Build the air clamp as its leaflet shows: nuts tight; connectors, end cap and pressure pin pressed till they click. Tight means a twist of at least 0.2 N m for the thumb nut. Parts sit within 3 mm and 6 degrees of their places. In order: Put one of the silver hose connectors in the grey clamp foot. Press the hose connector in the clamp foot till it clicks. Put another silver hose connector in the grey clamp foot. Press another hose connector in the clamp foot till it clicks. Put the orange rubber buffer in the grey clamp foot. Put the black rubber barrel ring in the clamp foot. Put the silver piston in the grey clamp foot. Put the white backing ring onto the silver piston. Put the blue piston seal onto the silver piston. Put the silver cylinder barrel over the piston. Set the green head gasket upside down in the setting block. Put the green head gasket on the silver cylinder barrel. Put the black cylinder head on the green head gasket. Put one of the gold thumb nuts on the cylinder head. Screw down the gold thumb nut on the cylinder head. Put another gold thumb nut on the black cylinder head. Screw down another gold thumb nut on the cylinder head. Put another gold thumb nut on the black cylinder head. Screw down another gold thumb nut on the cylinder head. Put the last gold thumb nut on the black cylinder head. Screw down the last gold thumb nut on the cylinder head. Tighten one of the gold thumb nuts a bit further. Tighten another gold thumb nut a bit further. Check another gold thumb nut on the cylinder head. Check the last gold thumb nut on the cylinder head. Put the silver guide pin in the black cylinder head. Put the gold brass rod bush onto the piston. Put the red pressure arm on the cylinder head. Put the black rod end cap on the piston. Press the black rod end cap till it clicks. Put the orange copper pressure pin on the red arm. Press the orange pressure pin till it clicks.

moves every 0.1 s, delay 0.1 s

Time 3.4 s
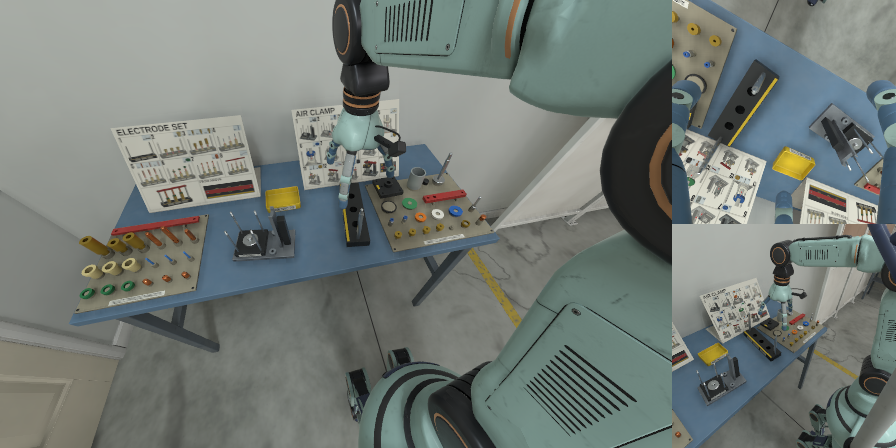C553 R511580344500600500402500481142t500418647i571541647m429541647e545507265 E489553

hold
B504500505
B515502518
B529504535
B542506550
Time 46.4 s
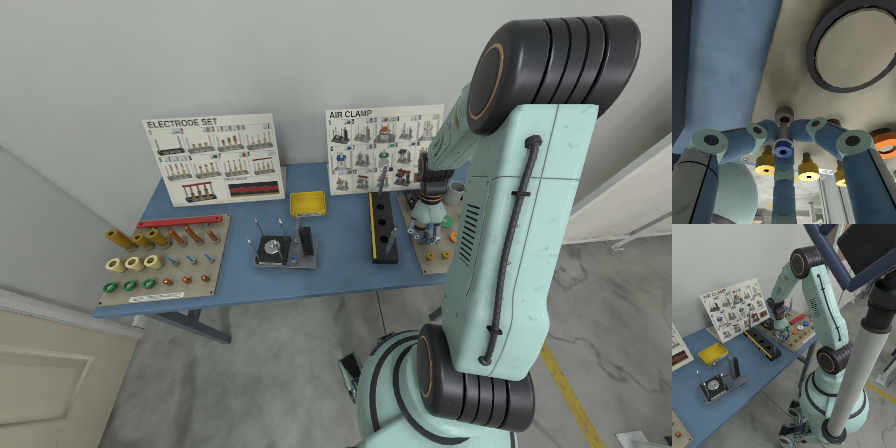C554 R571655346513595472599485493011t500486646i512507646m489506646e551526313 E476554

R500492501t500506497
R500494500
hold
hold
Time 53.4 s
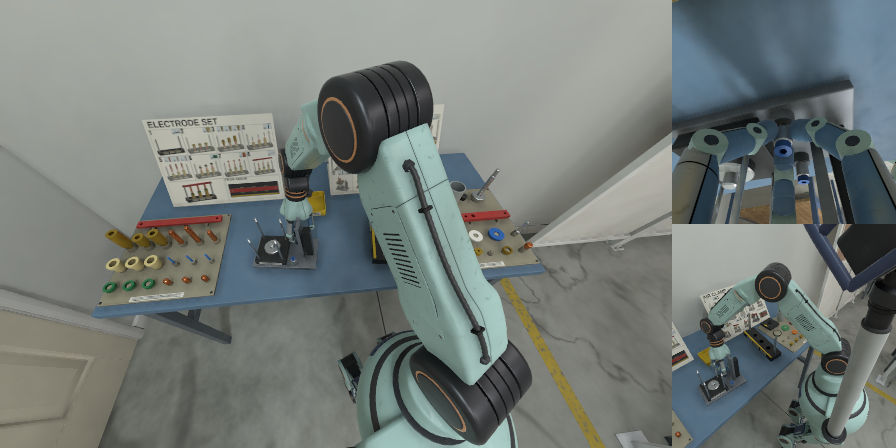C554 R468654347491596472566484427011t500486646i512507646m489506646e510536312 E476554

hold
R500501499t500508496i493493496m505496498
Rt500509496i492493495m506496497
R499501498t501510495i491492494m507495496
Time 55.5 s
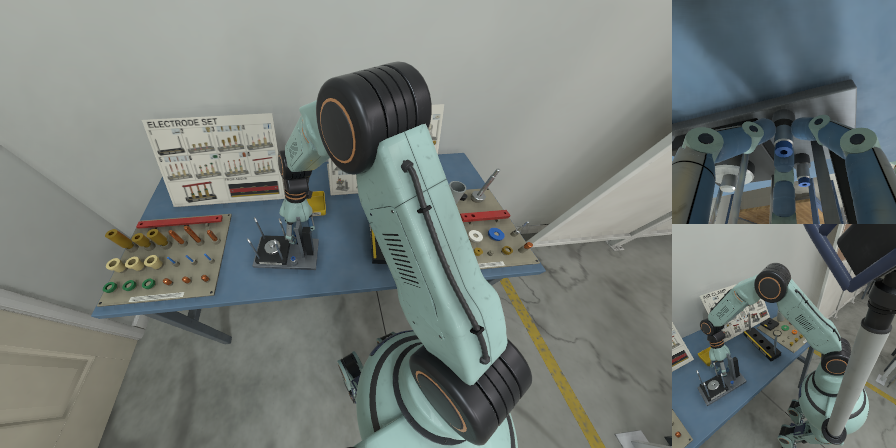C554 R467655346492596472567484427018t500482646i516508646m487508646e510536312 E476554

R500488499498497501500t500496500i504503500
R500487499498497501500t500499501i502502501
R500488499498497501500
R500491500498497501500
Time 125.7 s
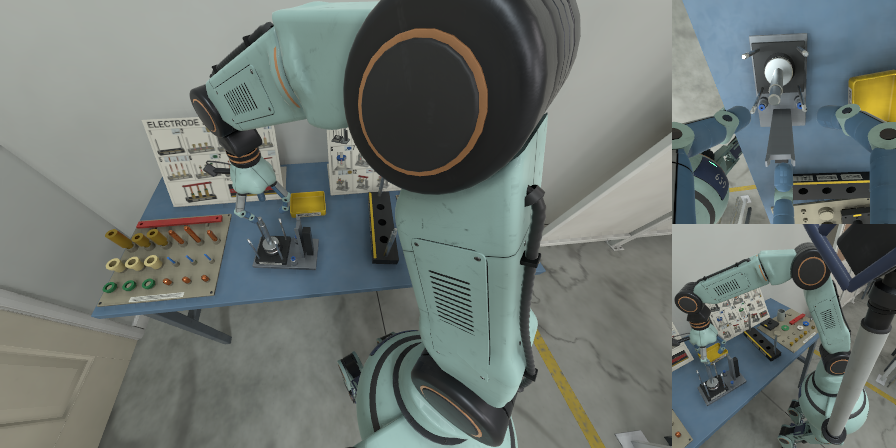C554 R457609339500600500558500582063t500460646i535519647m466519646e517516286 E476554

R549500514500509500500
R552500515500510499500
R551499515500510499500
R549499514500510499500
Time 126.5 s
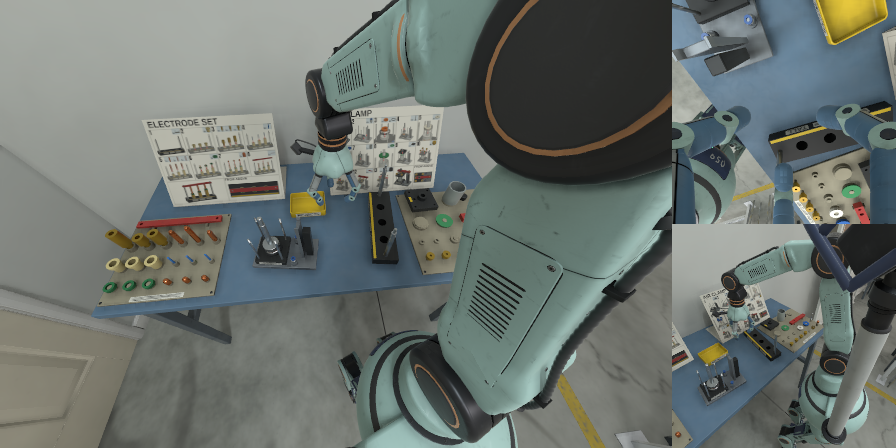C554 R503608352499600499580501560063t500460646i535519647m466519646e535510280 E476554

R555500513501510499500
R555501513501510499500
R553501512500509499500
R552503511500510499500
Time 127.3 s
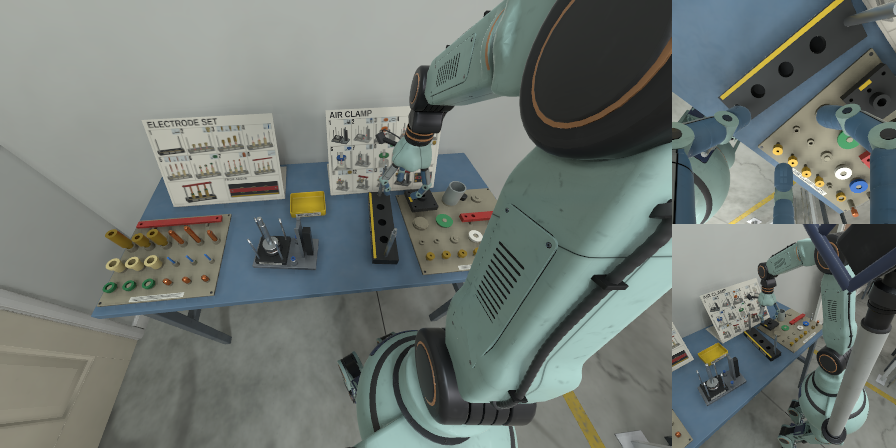C554 R547612359499600500594501534063t500460646i535519647m466519646e542510282 E476554

R550512492500512499500
R550512493500512498500
R551513495500512498500
R550514495500512499500
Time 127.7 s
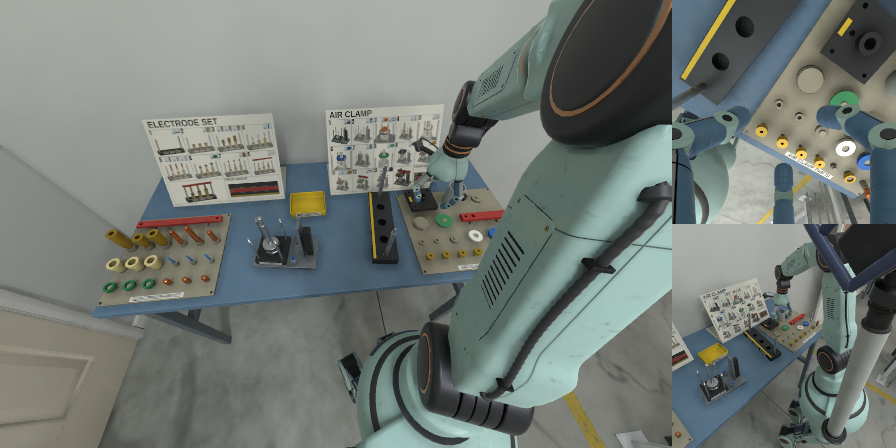C554 R569617356500600500599500517063t500460646i535519647m466519646e547510284 E476554

R549513495500511499500
R550513495500511499500
R552513494500512499500
R552513494500512499500
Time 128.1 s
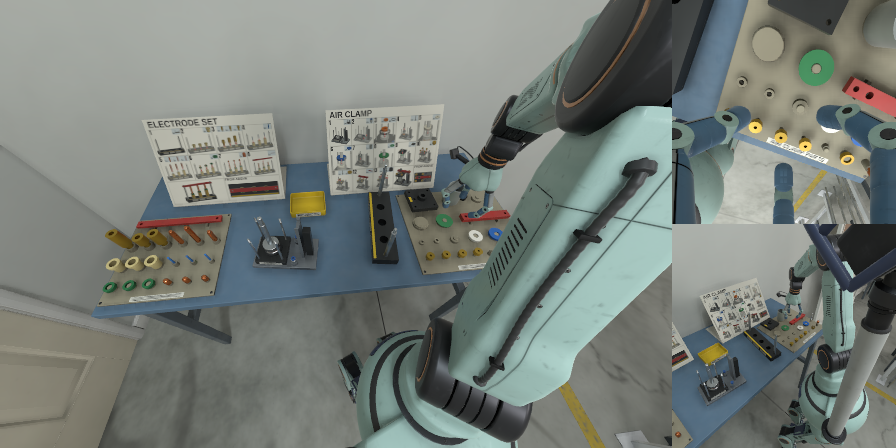C554 R591623354499600500600501499063t500460646i535519647m466519646e554513290 E476554

R550514495500511499500
R542520496500509499500
R533526496500506499500
R521532496500503499500
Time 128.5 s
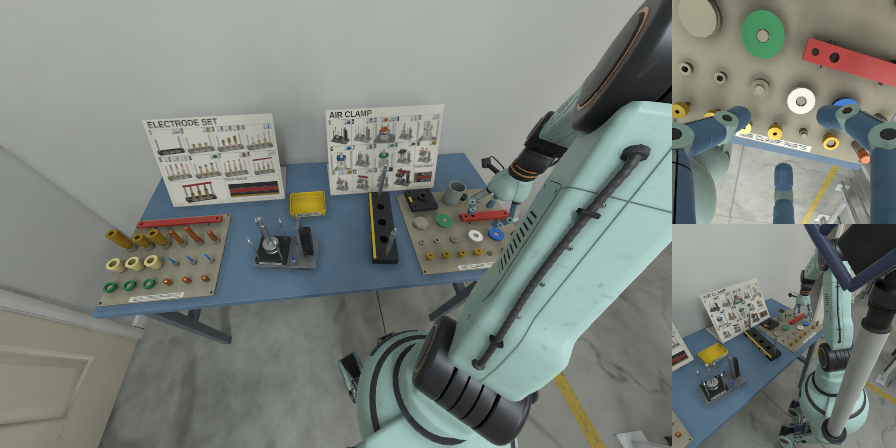C554 R611631352499600500599501484063t500460646i535519647m466519646e565517296 E476554

R512535497
R507534499
R504532500
R502529501
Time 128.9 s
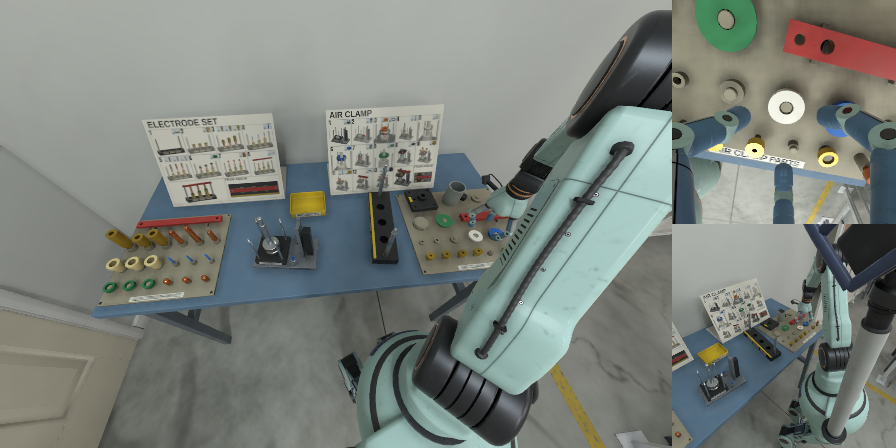C554 R617645351500600500598500482063t500460646i535519647m466519646e573523302 E476554

R500524501
R499519501
R500516501
R500512500
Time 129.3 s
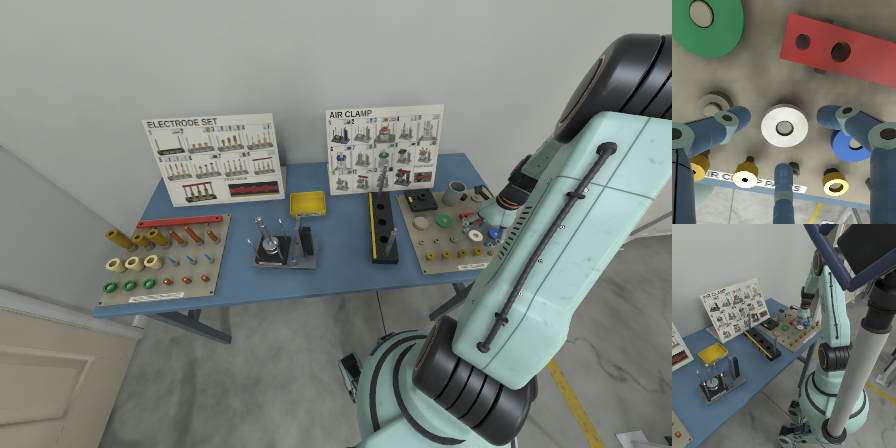C554 R617655351500600500598500482063t500460646i535519647m466519646e576528308 E476554

R500508500
R500504500
hold
hold
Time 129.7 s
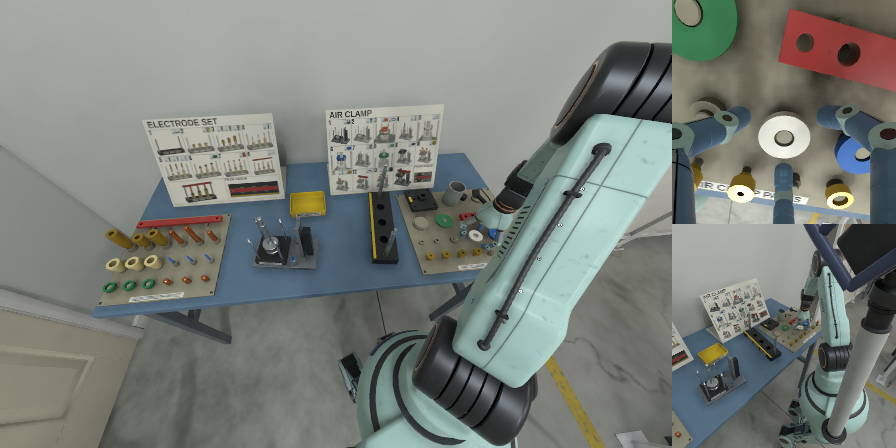C554 R617658351500600500598500483063t500460646i535519647m466519646e578530309 E476554

R499501501t500504500i495498500m504498500
R499502501
Rt500504500i495498500m504498500
Rt500504500i495497500m504498500
Rt500504500i496497500m504498500
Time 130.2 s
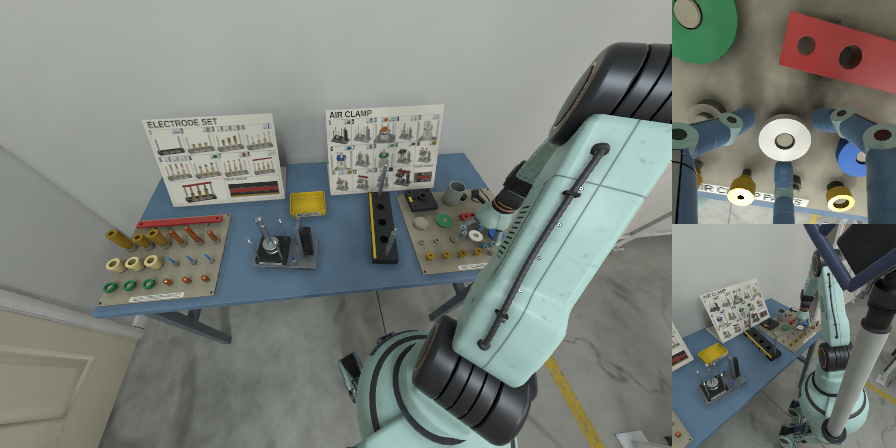C554 R617659351500600500598500482054t500464646i530517647m470517646e578530310 E476554

Rt500504500i496497500m504498500
Rt500504500i495497500m504498500
Rt500504500i495498500m504498500
Rt500504500i495498500m504498500
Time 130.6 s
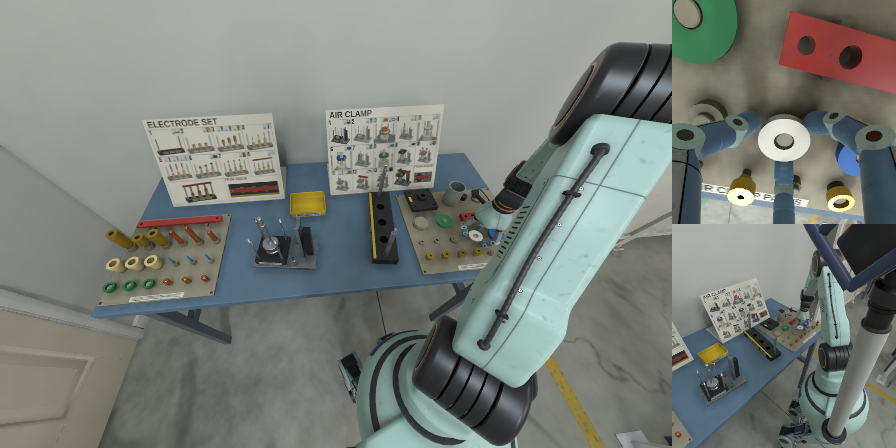C554 R617659351500600500598500483043t500470646i524514647m474515646e578530310 E476554

Rt500504500i500500499m504498500
Rt500499500i498499499m501500500
Rt500503499i493496497m506497498
Rt500507498i488493496m510494496
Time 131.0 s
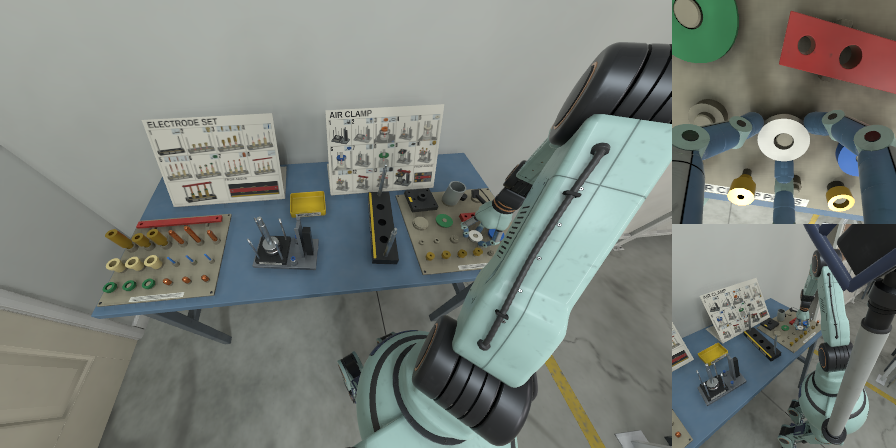C554 R617659351500600500598500483040t500472646i524513647m476514647e578530310 E476554

Rt500509497i487493495m511493495
Rt500509497i486493495m512493495
R500499500
R500497500
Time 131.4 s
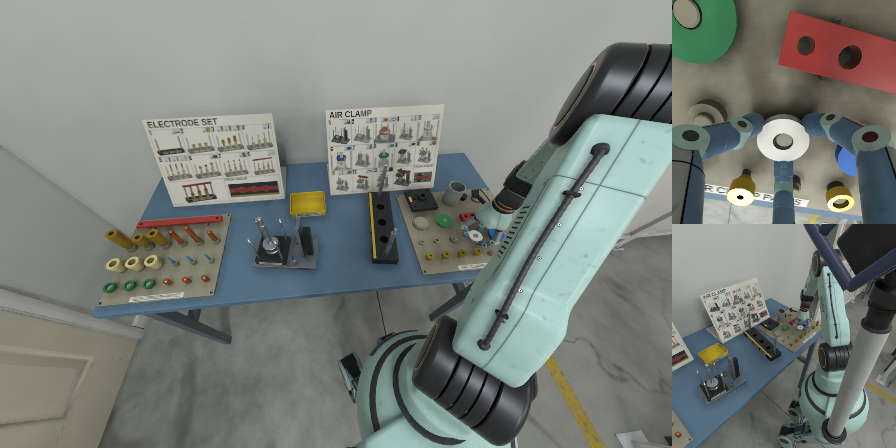C554 R617659351500600500598500483037t500473646i522513646m476513646e578530310 E476554

R500494500
R499492500t500506498i490494496m510496497
R499489500
R499486500
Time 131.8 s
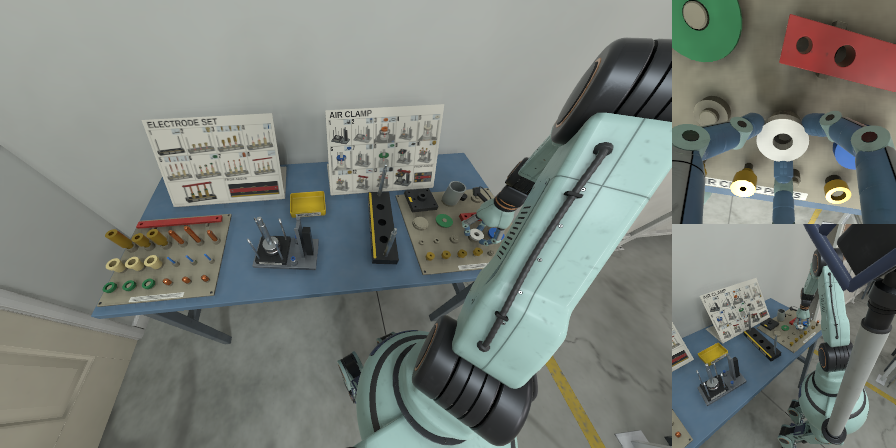C554 R616656351500600500598500482038t500473646i522513647m476513646e577529309 E476554

R499479501m510495496
R497472502
R488468503500498500500
R478467504499495500500
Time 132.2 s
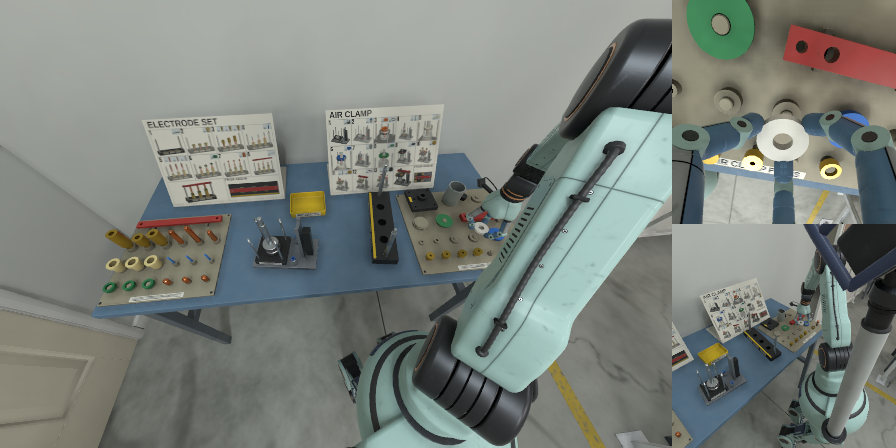C554 R615646352500600500599500483038t500472646i522513647m476513646e573525305 E476554

R468468506499494500500
R463468507500493501500t500508497i489494495m511495496
R462468508500492501500t500509497i487493495m512494495
R462467508500493500500t500510496i486492494m514493494
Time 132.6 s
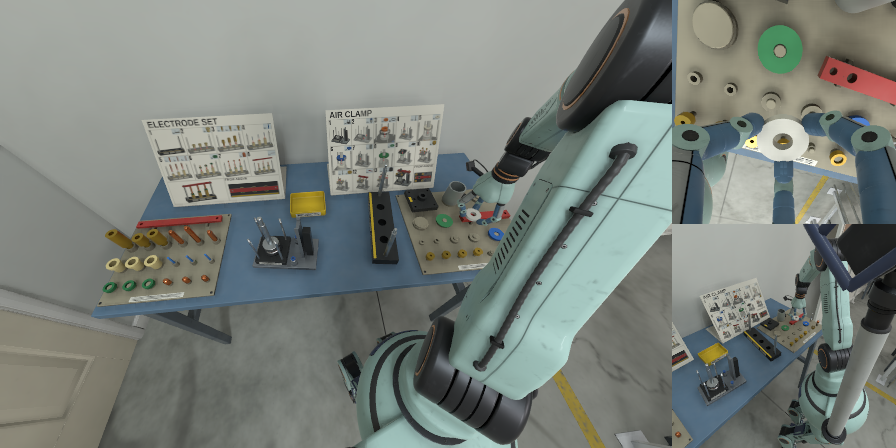C554 R599630355500600500600500494037t500473646i522513647m476513646e560516295 E476554

R462466509499493500500
R461466509499493501500
R457469507500492501500
R455474505500492501500
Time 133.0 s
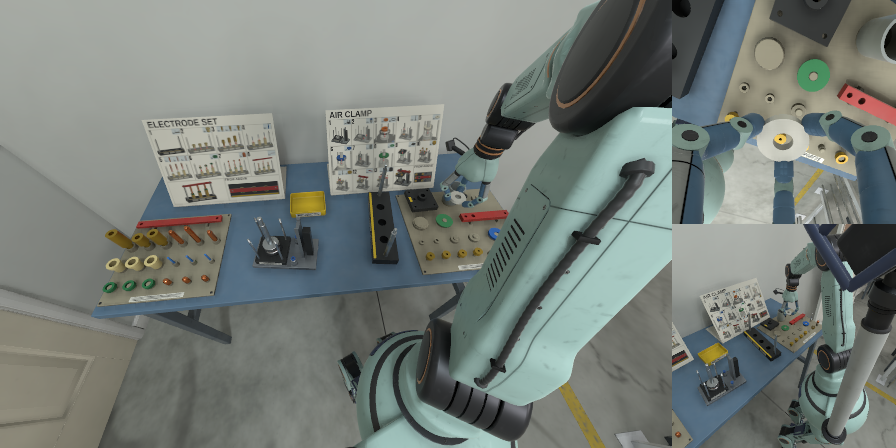C554 R584617358501600500600499504037t500473646i522513647m477513646e553513290 E476554

R453483502500491501500
R451492501500489501500
R450496500500488501500
R450497500499488501500
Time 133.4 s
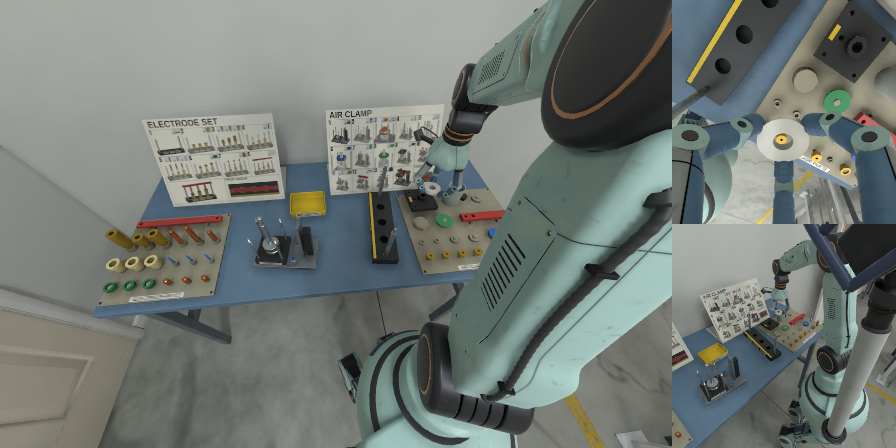C554 R562610359501600500598499519037t500473646i522513647m477513646e546510283 E476554

R449497500500489501500
R448497501500489501500
R447497500500488501500
R447498500500488501500
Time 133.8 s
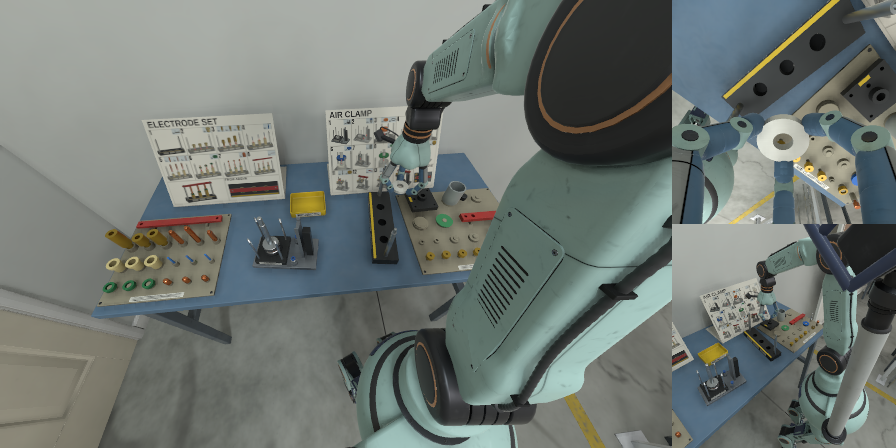C554 R540608359501600500593499536037t500473646i522513647m477513646e542509280 E476554

R448499501500489501500
R449499501500489501500
R450498497499489501500
R449497493500489501500
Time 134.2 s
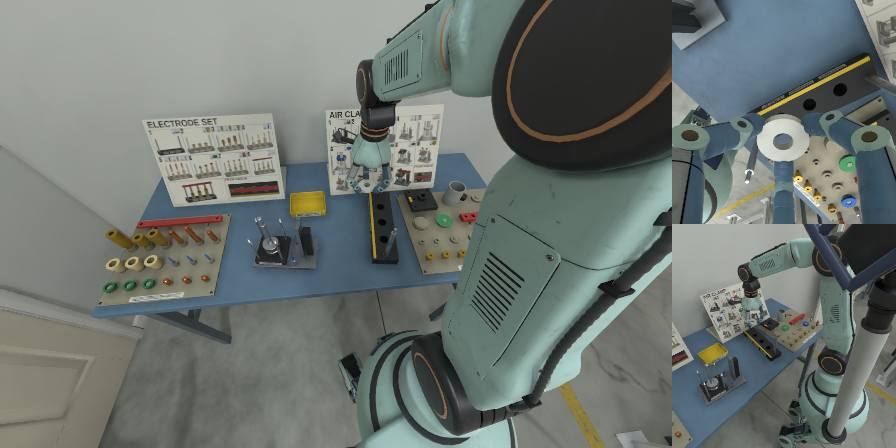C554 R517608358501600500586499552037t500473646i522513647m477513646e538510281 E476554

R451497489500490502500
R450498486500490502500
R451500486500490501500
R451501485500490501500
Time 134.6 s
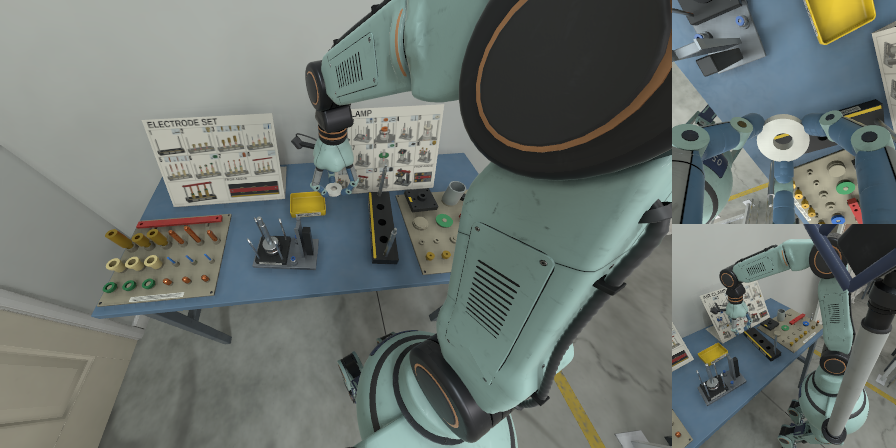C554 R495606353500600500576499565037t500473646i522513647m477513646e533511282 E476554

R452501485500491502500
R452502485499491502500
R451501485499491501500
R452500485500491501500
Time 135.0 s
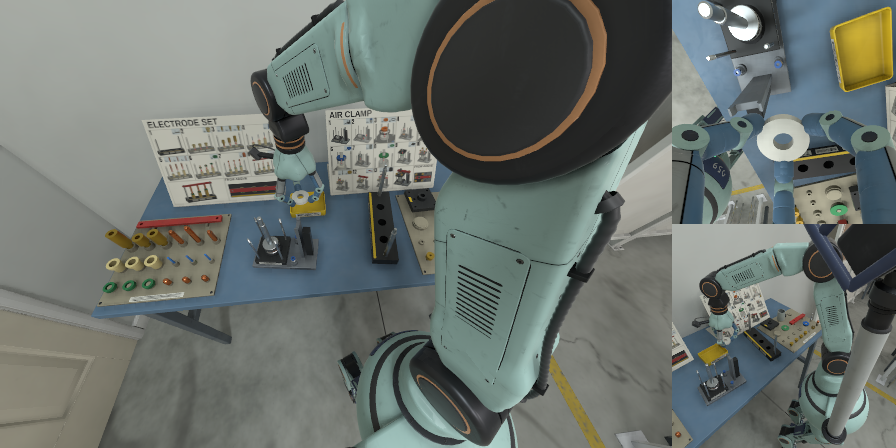C554 R474607346500600500566500575037t500473646i522513647m477513646e527512284 E476554

R456500485500491502500
R462501486500492502500
R469501489500494501500
R474502490500495501500t500508497i488494495m511494496
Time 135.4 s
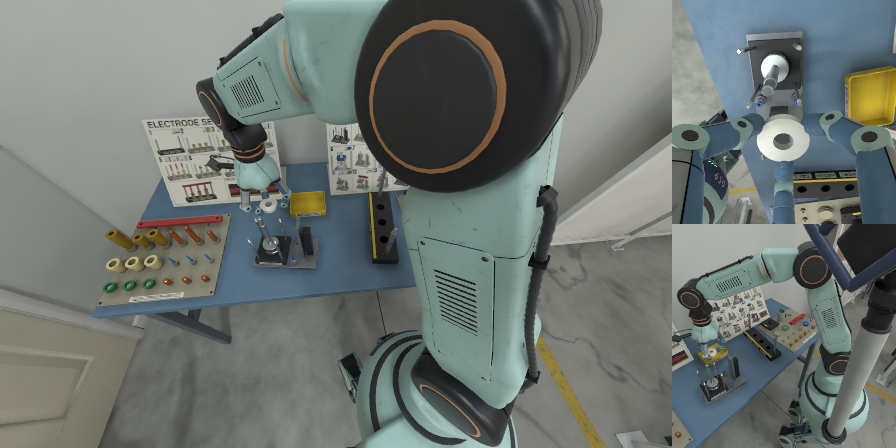C554 R455607340499600500556501583037t500473646i522513647m477513646e519515286 E476554

R482508493500496501500t500506498i490495496m509495497
R491512497
R497512500
R500510500t500507498
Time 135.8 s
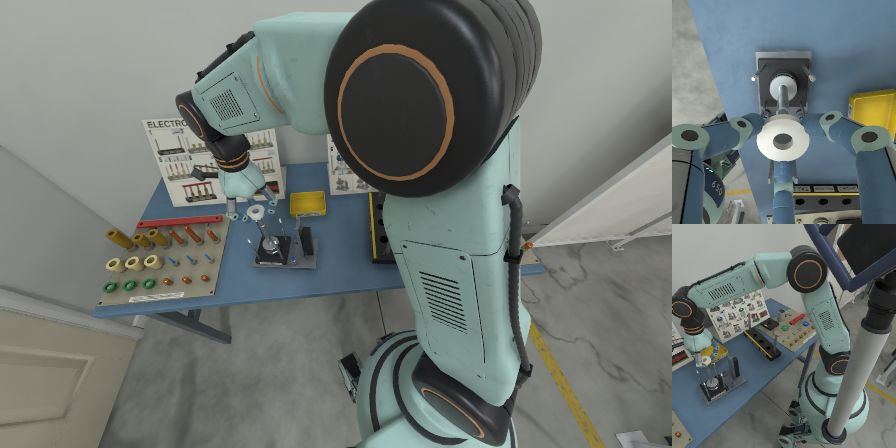C554 R449611337498600500553501585037t500473646i522513647m476513646e514518287 E476554

R501509500
R501507500
R501507500
R501507500
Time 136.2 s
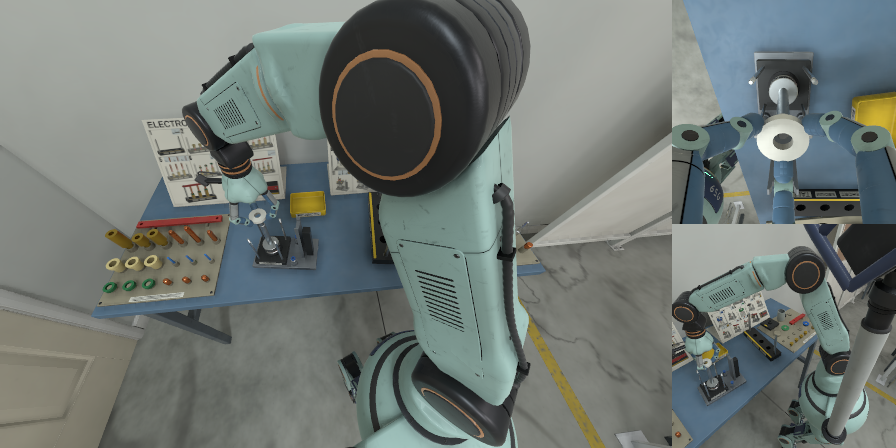C554 R449615337498600500553501585037t500472646i522513647m476513646e513518288 E476554

R501507500
R500507500
R500508500
R500507500
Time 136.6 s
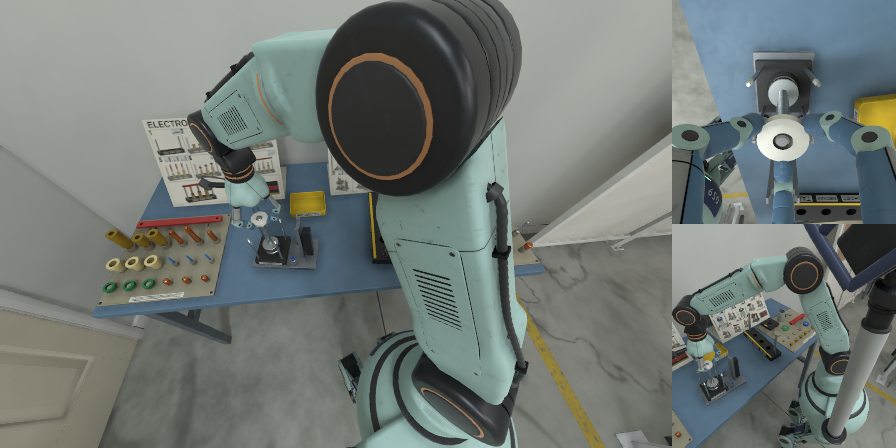C554 R449618337498600500553501585037t500472646i522513647m476513646e512519288 E476554

R500506500
R500504500
hold
hold
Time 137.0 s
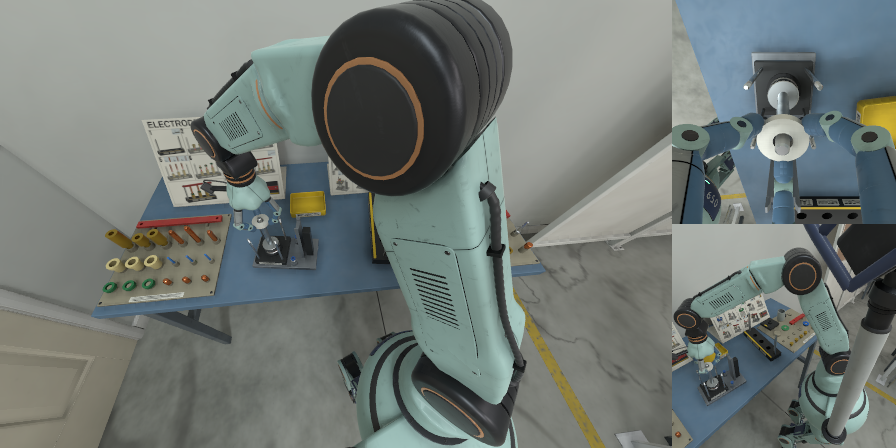C554 R449620337498600500553501585037t500472646i522513647m476513646e512520289 E476554

hold
R500502500
R500503500
R500503499
R501503499
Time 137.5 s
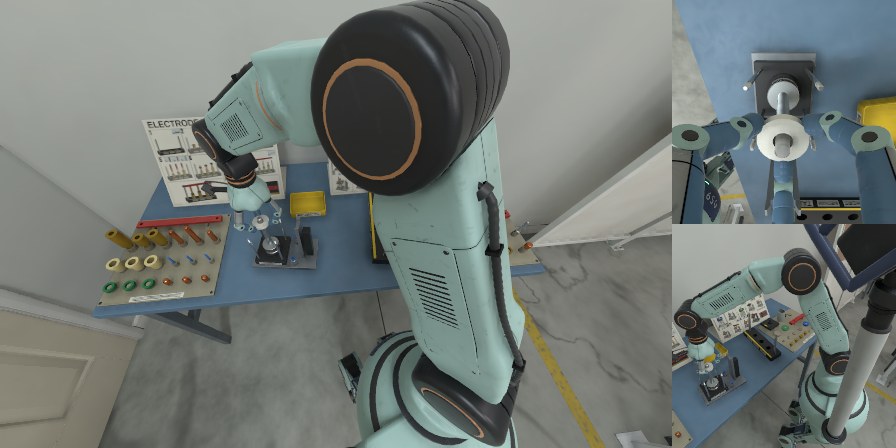C554 R449621337498600500553501585037t500472646i522513647m476513646e512520289 E476554

R501503500
R500503500
R500503500
R500503500
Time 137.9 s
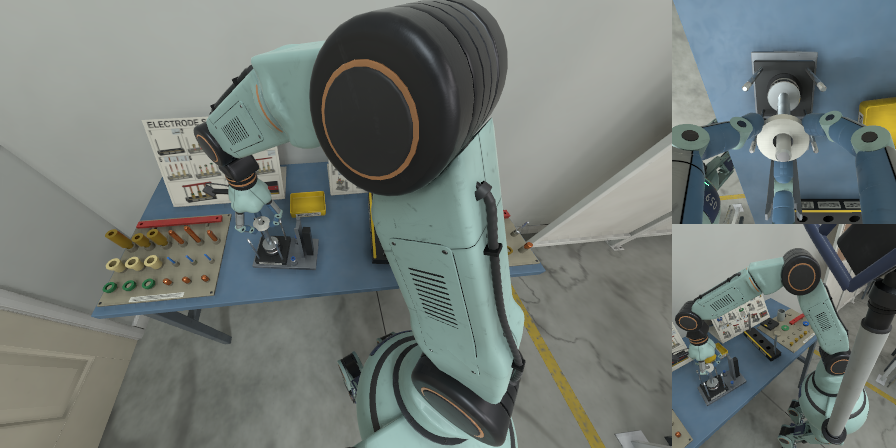C554 R449622337498600500553501585037t500472646i522513647m476513646e511520289 E476554

R500503500
R500504500
R500506500
R500507501
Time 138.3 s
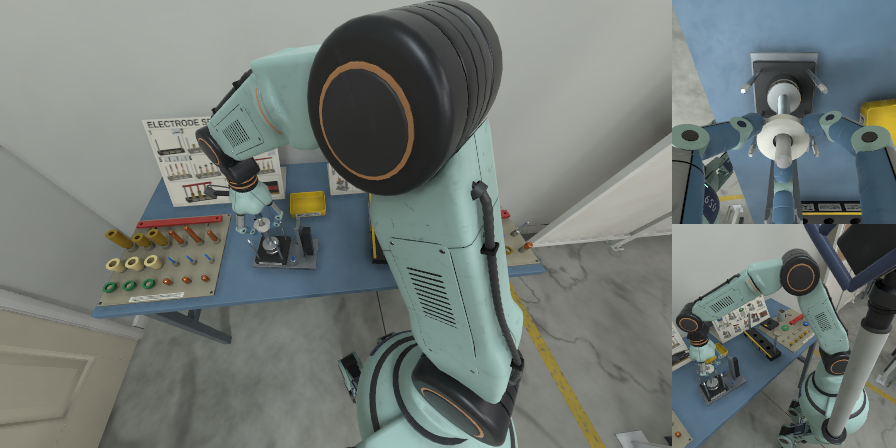C554 R449624337498600500553501585037t500472646i522513647m476513646e511520289 E476554

R500509501
R501510500
R501511499
R500511499
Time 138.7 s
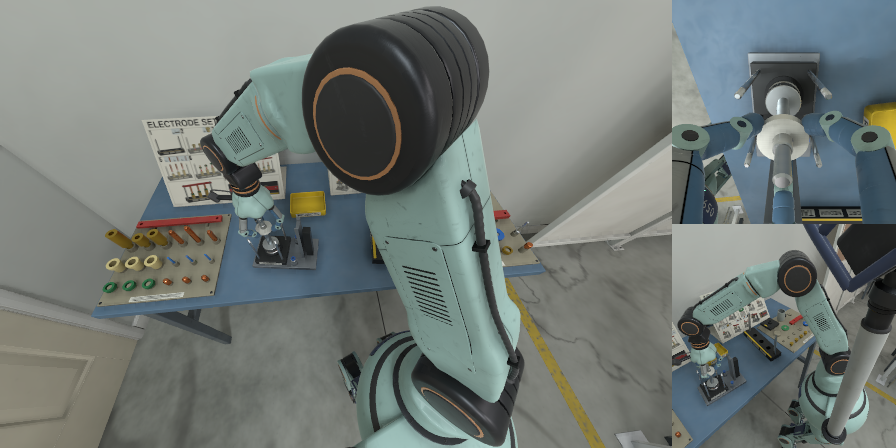C554 R449628337498600500553501585037t500472646i522513647m476513646e510521290 E476554

R500511500
R500511499
R500510499
R500508499
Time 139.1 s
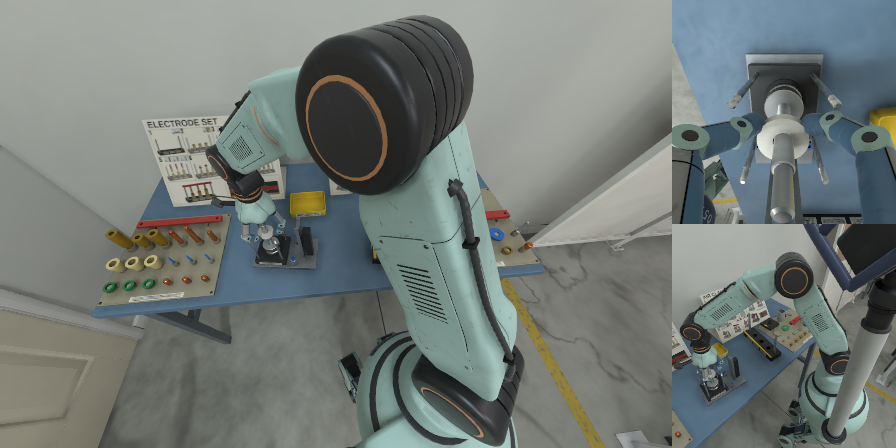C554 R449633337498600500553501585037t500472646i522513647m476513646e508523292 E476554

R500506500
R500505500
Ri491494497m510496497
hold
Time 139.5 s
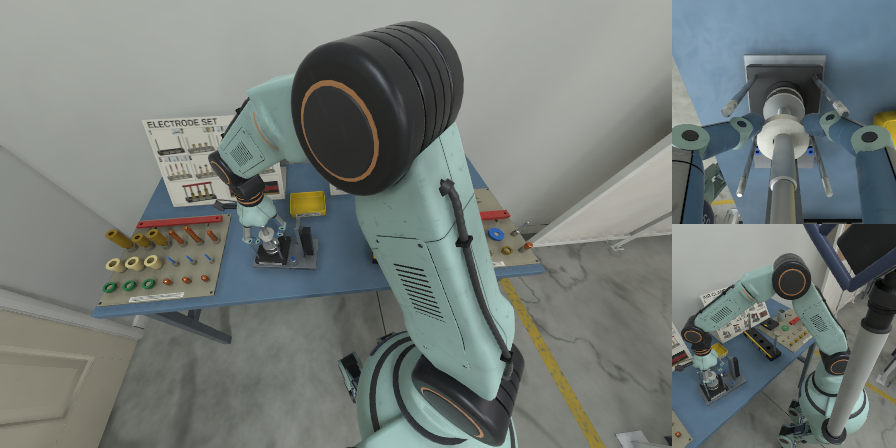C554 R449635337498600500553501585037t500473646i522513647m476513646e507524292 E476554

hold
Rt500503499i495497498m505498498
Rt500499500i499500500m499499500
Rt500498500i501501500m497501500
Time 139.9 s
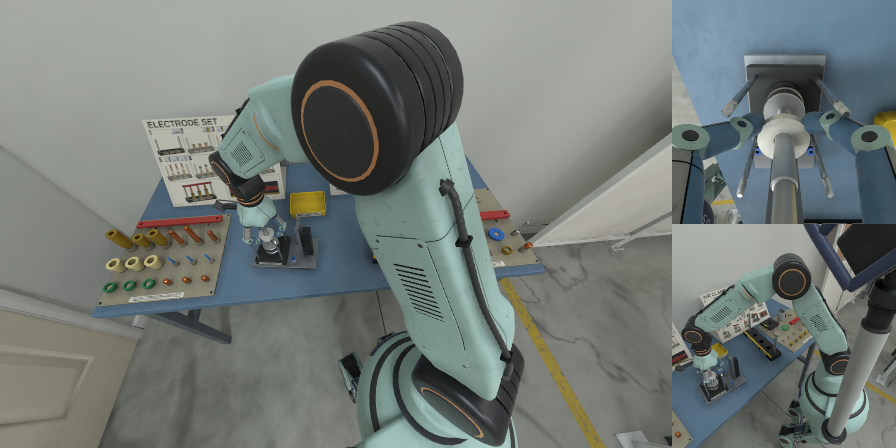C554 R449635337498600500553501585038t500472646i523513647m477514646e507524292 E476554

Rt500496500i503502500m496502500
Rt500490500i510507499m491505500
Ri511507499
Ri507504499
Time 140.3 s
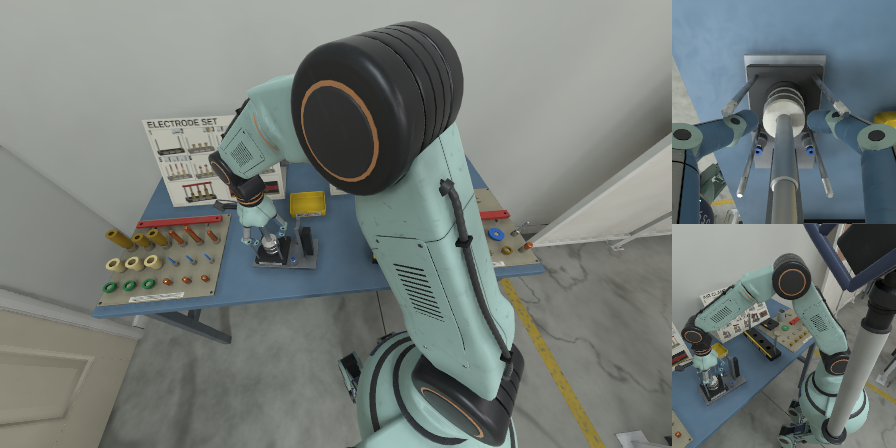C554 R449635337498600500553501585053t500465646i529517647m470517647e507524292 E476554

hold
hold
hold
R500498500
R499493500
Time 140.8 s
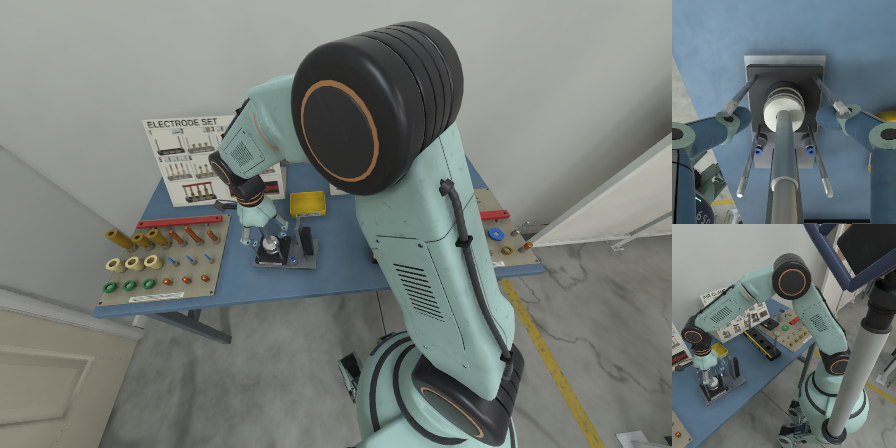C554 R449635337498600500553501585062t500461646i534519646m466519647e507524292 E476554

R499487500
R500481501
R501476501
R501472502
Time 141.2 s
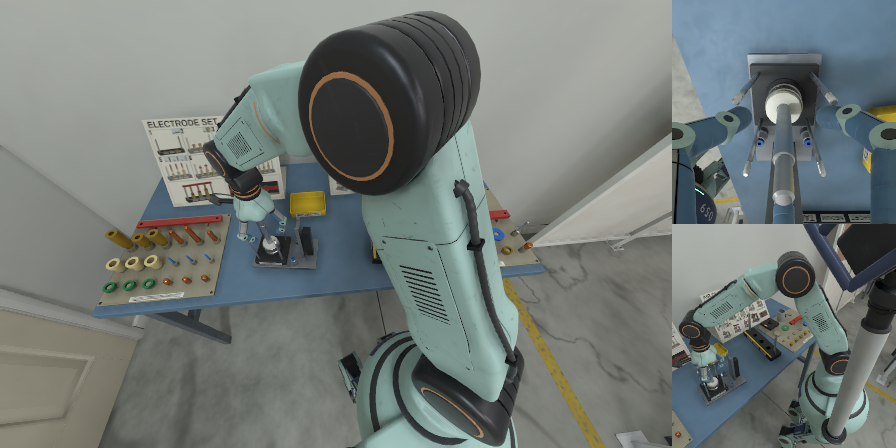C554 R449628337498600500553501585062t500461646i534519646m466519647e509522291 E476554

R501469502
R502467502
R501469501
R500476500
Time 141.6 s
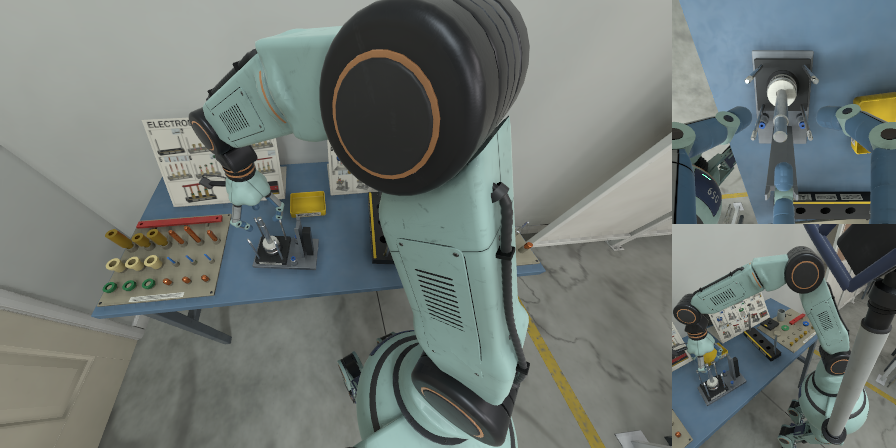C554 R450615338498600500553501585062t500461646i534519646m466519647e513519288 E476554

R499484500
R499493500
hold
hold
